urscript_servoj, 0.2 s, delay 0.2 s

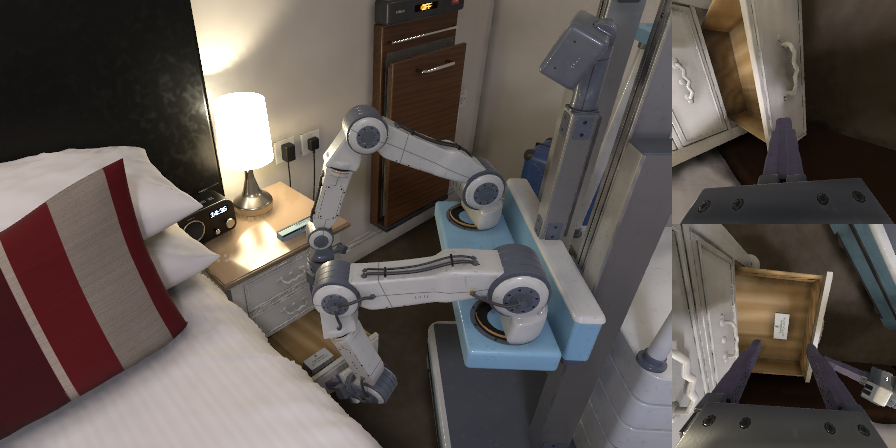R joints -11 54 110 0 16 -33, 672 -106 233, 0 0 -100, -71 70 0, 67. L joints -2 91 113 -33 -66 71, 643 55 93, 51 -51 -69, -48 50 -72, 0. Torso joints 386. Camera 550 867 1155, 7 -83 -55, -100 -7 -2
servoj([-0.2001, 0.9441, 1.9237, -0.0061, 0.2753, -0.5827]) # right
rq_move(42) # right
servoj([-0.0303, 1.5903, 1.9806, -0.5691, -1.1476, 1.2403]) # left
rq_move(255) # left
set_torso([0.386])

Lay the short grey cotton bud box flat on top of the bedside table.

servoj([-0.2179, 1.2804, 1.6617, -0.0072, 0.2020, -0.5637]) # right
rq_move(28) # right
servoj([-0.0356, 1.6391, 1.9177, -0.5669, -1.1381, 1.2500]) # left
